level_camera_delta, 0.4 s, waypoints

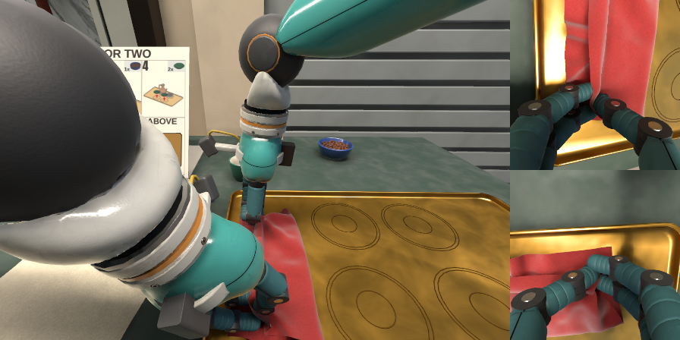R -5 238 264, -10 100 0, 2 0 100, 0, tips 0 -5 143, 12 1 143, -12 6 146. L -2 236 121, 34 92 20, 94 -34 -2, 0, tips 0 6 147, 12 -6 148, -12 -4 148. Base. Head 0 30. Camera 260, 0 50 87, 100 0 0

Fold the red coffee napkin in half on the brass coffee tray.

R500497500500500501524t500485502i500516503m500513501 L502495500501500505511t500509498i500493499m500491498 B500500500 E500500
